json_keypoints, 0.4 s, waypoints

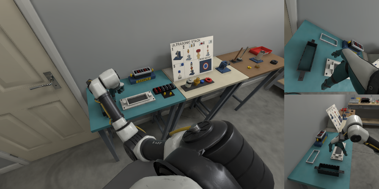R 516 -251 115, -12 8 -99, 79 -59 -14, 96, tips 15 -12 123, 23 106 124, 6 106 125, -10 40 66, -21 39 59. Base. Head -41 47. Camera 53 -56 653, 51 -45 -73, -66 -75 0
{"arm": {"points": [529.6, -260.6, 233.5, 469.8, -216.7, 122.7, 561.7, -285.7, 106.5], "thumb": [15.0, -12.3, 123.0], "index": [23.2, 105.6, 124.3], "middle": [5.9, 106.2, 125.3], "ring": [-10.2, 40.4, 66.4], "little": [-21.0, 39.3, 59.4]}, "base": [0.0, 0.0, 0.000], "head": [-0.721, 0.818]}

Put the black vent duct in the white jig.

{"arm": {"points": [547.7, -228.3, 227.4, 471.8, -231.3, 117.9, 586.2, -237.5, 100.2], "thumb": [14.9, -11.9, 123.1], "middle": [5.4, 106.2, 125.3], "ring": [-10.0, 40.2, 66.9], "little": [-21.1, 39.0, 59.7]}, "base": [-0.1, 0.0, 0.000]}
